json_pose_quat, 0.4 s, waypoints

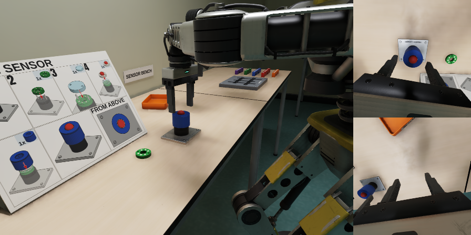R 321 -350 152, 0 0 -100, -54 -84 0, 66. L 394 -122 101, 0 0 -100, 70 71 0, 74. Base. Camera 429 561 320, -3 -93 -35, -100 4 -3
{"right": {"position": [0.321, -0.350, 0.152], "rotation": [0.001, -0.959, 0.283, -0.001], "gripper": 0.066}, "left": {"position": [0.394, -0.122, 0.101], "rotation": [0.001, -0.380, -0.925, -0.002], "gripper": 0.074}, "base": [0.000, 0.000, 0.000]}

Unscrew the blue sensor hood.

{"left": {"position": [0.396, -0.119, 0.071], "rotation": [-0.002, -0.529, -0.849, 0.001], "gripper": 0.065}}
